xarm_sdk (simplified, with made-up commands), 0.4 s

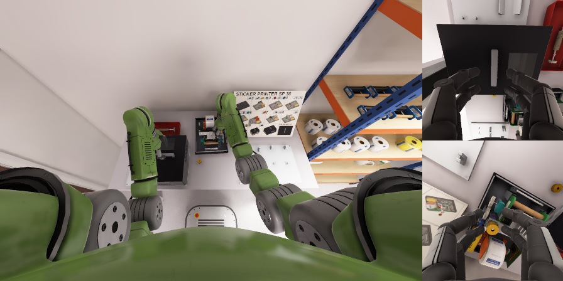R 561 -64 116, 0 0 -100, -53 85 0, 32, tips 18 -24 147, 18 24 147, -18 24 147, -18 -24 147. L 409 253 187, 0 0 -100, 100 0 0, 46, tips 18 31 147, 18 -31 147, -18 -31 146, -18 31 147. Base. Head 0 60. Camera 100 1 827, 50 0 -87, 0 -100 0
right.set_servo_cartesian([561.2, -64.0, 115.8, 179.8, 0.1, -148.2])
right.set_gripper_position(217)
right.move_thumb(18.4, -23.9, 146.6)
right.move_index(18.4, 24.3, 146.6)
right.move_middle(-18.4, 24.0, 147.2)
right.move_ring(-18.4, -23.7, 147.0)
left.set_servo_cartesian([408.7, 252.8, 187.4, 179.9, 0.0, 90.3])
left.set_gripper_position(310)
left.move_thumb(18.5, 31.0, 146.6)
left.move_index(18.4, -31.1, 146.6)
left.move_middle(-18.4, -31.3, 146.4)
left.move_ring(-18.4, 31.2, 146.6)
base.move(0.0, 0.0, 0.0)
head.move(0.1, 60.0)

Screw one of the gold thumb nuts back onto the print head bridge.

right.set_servo_cartesian([565.0, -68.5, 115.3, 180.0, 0.3, -130.4])
right.set_gripper_position(214)
right.move_middle(-18.4, 24.6, 147.2)
right.move_ring(-18.4, -24.1, 146.1)
left.set_servo_cartesian([408.6, 252.8, 187.5, 179.9, 0.0, 90.2])
left.set_gripper_position(312)
left.move_thumb(18.5, 30.3, 146.5)
left.move_index(18.4, -30.6, 146.0)
left.move_middle(-18.4, -31.6, 146.4)
left.move_ring(-18.4, 31.6, 146.5)
base.move(-0.1, 0.1, 0.0)
